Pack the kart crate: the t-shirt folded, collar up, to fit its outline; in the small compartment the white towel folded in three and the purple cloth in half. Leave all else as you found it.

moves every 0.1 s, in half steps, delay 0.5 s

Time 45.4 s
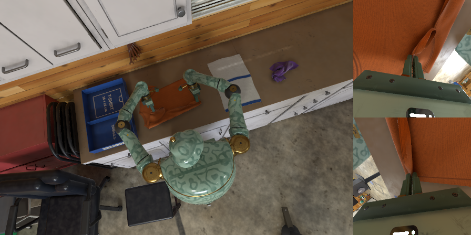C570 R504809387520587455464549580004e555755375 L424808372518590460537456418004e394750325

L498500499
hold
R500498500502500501507 L501500498500500500507
L501498498
hold
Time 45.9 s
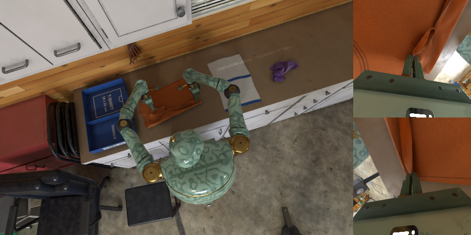C570 R503809388519588457464547580004e554756375 L423808375518590460537456418004e396751327

R501498498
R501498498500500500513 L500498500500500500513
R501496498
R500494500500500500506 L500496500500500500506
R499494502 L499494502
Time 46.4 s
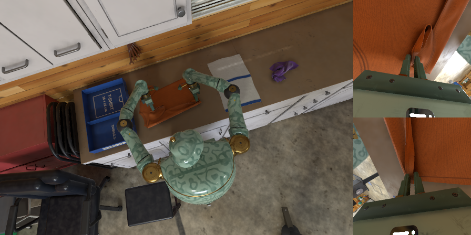C570 R503809388519588457464547581011e555756375 L423808375518590460537456418011e396751327

R499492504500500500506 L499494504500500500506
R498490506502500501500 L497492507502500501500
R496486509504500501500 L496486511504500501500
R495480513507500503500 L495480513505500504500
R492474516511500504500 L492474516507500505500
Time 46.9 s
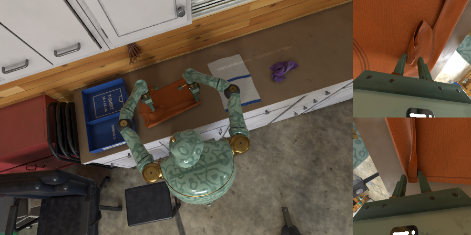C570 R503808388519588457464547581030e554756375 L423808375518590460537456418030e397751327

R490466522515500506500 L490468520511500504500
R488460525518500509500 L490462522515500506503
R487456529522500510500 L489456524518500509500
R485454533524500511500 L488454525522500510500
R484454537524500511500 L487452527524500511500
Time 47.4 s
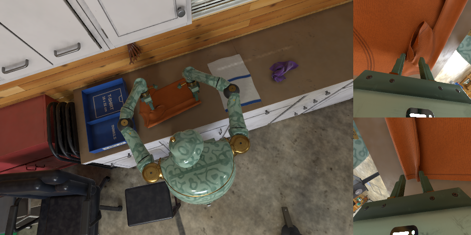C570 R502805391518590460463543582036e554753375 L422805378517591462537459417036e399749328

R481452538525500512500 L487452527525500512500
R487466527519500507500 L493466519519500507500
L497484507509500504500
R499498502
hold
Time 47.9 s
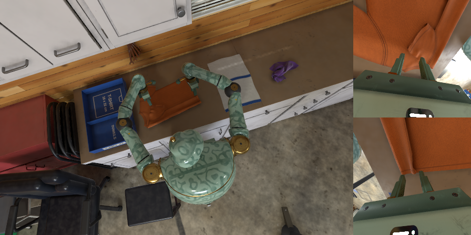C570 R498794399510597477460525588036e554748375 L419794384510597477540475412039e397742326

hold
hold
R501498496 L501500496
hold
hold
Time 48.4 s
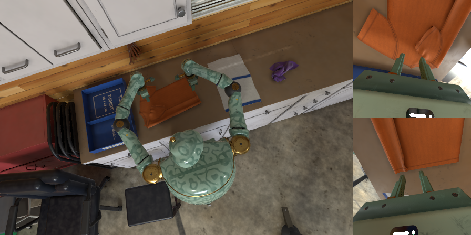C570 R496789404506599487460514590036e554746374 L417789388505599487541486410039e396740325

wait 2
B503500500
B507500500
B511500500
B514500500
B517500500
B518500500
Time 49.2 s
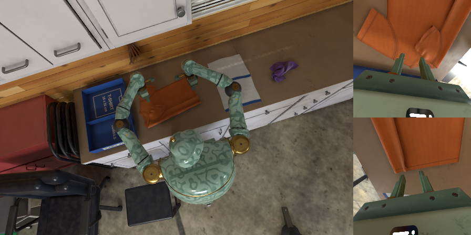C570 R496789403506599487460514590036e554746375 L418789387505599487541486410039e396740325

B517500500
B516500500
B514500500
B510500500
B506500500
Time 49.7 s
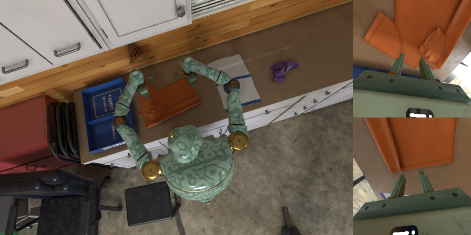C570 R494789410506599487460514590036e552746382 L416789394505599487541486410039e394740332

hold
hold
hold
R491508514504500501500 L490506515504500501500
R480516531507500503500 L480514535507500503500
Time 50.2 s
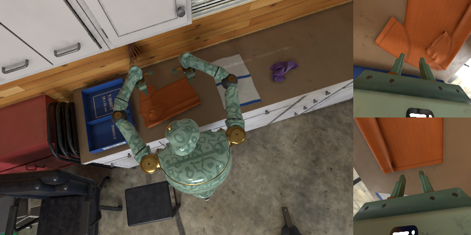C570 R492789417506599487460514590036e550746388 L414789401506599487541486410039e392740338

R474526539509500505500 L474522546509500504500
R474530541511500506500 L473526548511500504500
R475534538511500506500 L475530544511500506500
R479536533509500504500 L479534539509502505500
R484542526507500503500 L483538534507502503500
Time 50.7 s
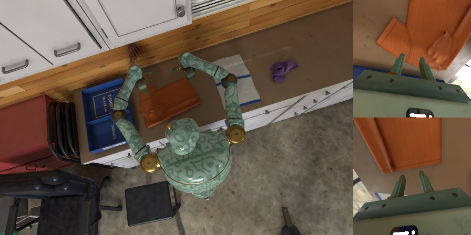C570 R491790419505599489460512591036e548748388 L412790403505599489541488410039e394742339

R490544520507500503500 L487540529507500503500
R492542514 L490542522
R496540511506500502500 L494542517506500502500
R495538507 L496540511
R499534504 L498534506
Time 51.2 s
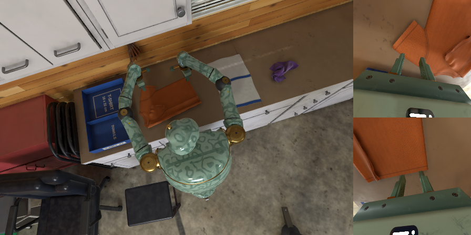C570 R485797428502600496459505591036e542754388 L406797413502600495541495409039e399747344

R500520500 L499520502
hold
hold
hold
R502506501 L498506499
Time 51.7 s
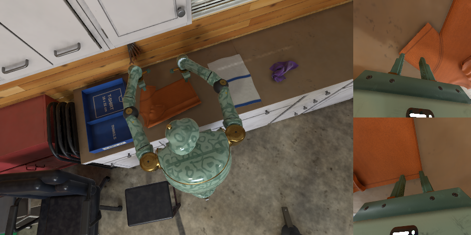C570 R483809432500600500459500591036e540762387 L404809419501600499541499409039e404755347

R502512501 L498512499
R501512498 L498512499
R501508498 L498506499
R501504498
R500502500 L500504500
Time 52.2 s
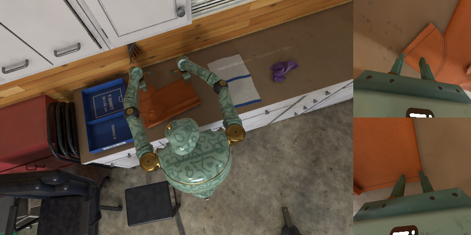C570 R483811432500600500459500591036e540762387 L404811419500600500541500409039e404755347

hold
hold
R501502498500500500497 L499504497499500502497
R501502498500500500493 L501504496499500502493
R501502496 L502504494
